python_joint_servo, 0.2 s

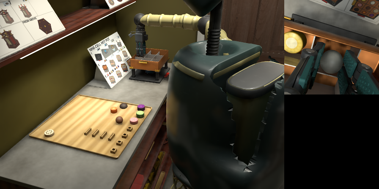R joints 102 43 73 63 -78 -87 -10, 933 -441 164, 0 0 -100, 46 -89 0, 34. Torso joints 655. Base. Camera -477 794 828, 66 -58 -47, -67 -74 -3
arm.servo_j([1.780, 0.757, 1.282, 1.096, -1.369, -1.513, -0.166])
arm.gripper.move(0.034)
torso.move(0.655)
base.move(0.000, 0.000, 0.000)

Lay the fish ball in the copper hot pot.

arm.servo_j([1.760, 0.758, 1.264, 1.102, -1.368, -1.474, -0.164])
arm.gripper.move(0.031)
